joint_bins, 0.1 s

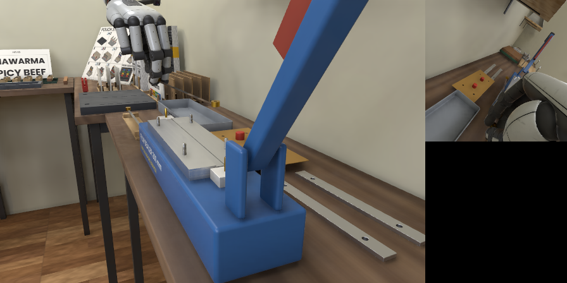R joints -41 31 86 -78 112 96, 578 223 123, 9 -19 -98, 16 -96 21, 0, tips 22 58 175, 34 78 178, 8 77 177, -14 61 80, -31 59 72. Torso joints 401. Base. Camera 411 -507 205, 37 88 -31, 92 -39 0

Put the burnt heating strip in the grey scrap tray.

126 134 118 126 132 126 0 128 128 128 128 128 128 128 128 128 128 128 128 128 128 128 128 128 128 128
